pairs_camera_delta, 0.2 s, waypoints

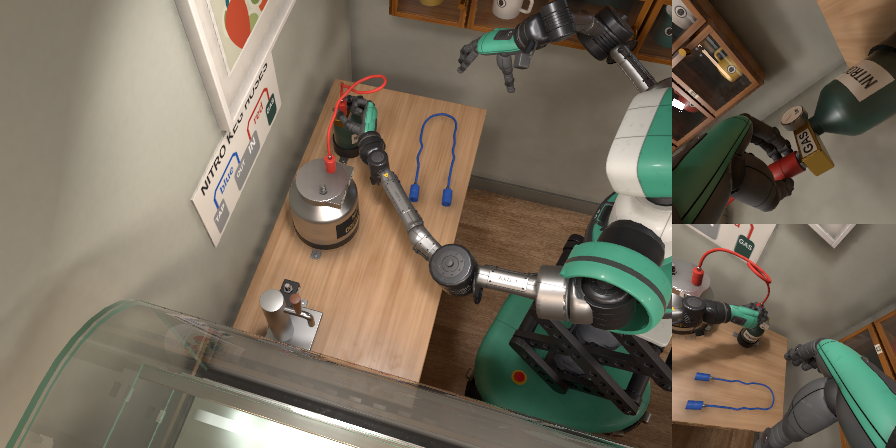R 328 -320 1328, 5 49 87, -83 -46 31, 96, tips 15 -12 123, 21 106 124, 4 106 125, -13 107 122, -28 104 102. L 15 -300 1576, -79 -49 38, -61 71 -36, 16, tips 8 -31 123, 24 -62 125, 6 -63 126, -10 -43 56, -22 -42 51. Base. Camera 1441, -5 -49 -87

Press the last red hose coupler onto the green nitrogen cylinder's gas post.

R: position x=-1 y=+0 z=+0 | L: position x=+0 y=+0 z=-3 rotation rx=-0.7 ry=+0.3 rz=-0.1 grip=-15 thumb thumb_x=+12 thumb_y=-37 thumb_z=-17 index index_x=-4 index_y=+20 index_z=-8 middle middle_x=-1 middle_y=+19 middle_z=-10 ring ring_x=+0 ring_y=+0 ring_z=+0 little little_x=+0 little_y=+0 little_z=+0 | base forward=+0 left=+0 turn_left=+0.0
